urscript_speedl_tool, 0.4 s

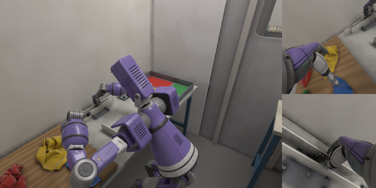R -418 902 1300, 0 100 0, -80 0 60, 24, tips 15 27 124, 21 66 125, 4 66 125, -12 67 122. L -417 738 750, 0 100 0, 82 0 -57, 96, tips 15 12 123, 21 -106 124, 4 -106 125, -13 -107 122. Base. Camera 1760, -1 52 85, 100 2 0

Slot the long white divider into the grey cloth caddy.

speedl(in_tool([0.002, 0.000, 0.006, 0.00, 0.00, 0.00]), a=5) # right
rq_move(206) # right
set_thumb([0.000, 0.011, 0.000]) # right
set_index([0.000, -0.011, 0.000]) # right
set_middle([0.000, -0.011, 0.000]) # right
set_ring([0.000, -0.011, 0.000]) # right
speedl(in_tool([0.000, 0.000, 0.000, 0.00, 0.00, 0.00]), a=5) # left
rq_move(0) # left
set_thumb([0.000, 0.000, 0.000]) # left
set_index([0.000, 0.000, 0.000]) # left
set_middle([0.000, 0.000, 0.000]) # left
set_ring([0.000, 0.000, 0.000]) # left
set_base([0.000, 0.000, 0.000])
